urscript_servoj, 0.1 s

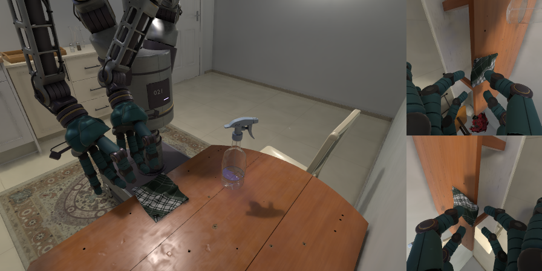R joints 27 41 -29 130 -60 -50 -173, 558 -472 834, 68 16 -71, -71 -6 -70, 56, tips 0 -43 232, 37 164 207, 0 41 235, -37 164 206. L joints -41 76 16 107 -120 60 -29, 555 -371 833, 70 -13 -70, 71 -2 71, 55, tips 0 43 232, 37 -164 207, 0 -40 234, -37 -165 206. Torso joints 120. Camera 1115 -720 1354, -56 64 -53, 74 67 2
servoj([0.4628, 0.7127, -0.5138, 2.2606, -1.0524, -0.8753, -3.0155]) # right
rq_move(185) # right
set_thumb([0.000, -0.043, 0.232]) # right
set_index([0.037, 0.164, 0.207]) # right
set_middle([0.000, 0.041, 0.235]) # right
set_ring([-0.037, 0.164, 0.206]) # right
servoj([-0.7224, 1.3321, 0.2811, 1.8645, -2.1007, 1.0421, -0.5141]) # left
rq_move(185) # left
set_thumb([0.000, 0.043, 0.232]) # left
set_index([0.037, -0.164, 0.207]) # left
set_middle([0.000, -0.040, 0.234]) # left
set_ring([-0.037, -0.165, 0.206]) # left
set_torso([0.120])

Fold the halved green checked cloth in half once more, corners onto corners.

servoj([0.4431, 0.7263, -0.5082, 2.2637, -1.0068, -0.8576, -3.0190]) # right
rq_move(188) # right
set_thumb([0.000, -0.042, 0.232]) # right
set_middle([0.000, 0.039, 0.235]) # right
set_ring([-0.037, 0.164, 0.207]) # right
servoj([-0.6971, 1.3257, 0.2685, 1.8654, -2.1237, 1.0013, -0.5421]) # left
set_thumb([0.000, 0.042, 0.232]) # left
set_index([0.037, -0.164, 0.206]) # left
set_middle([0.000, -0.041, 0.234]) # left
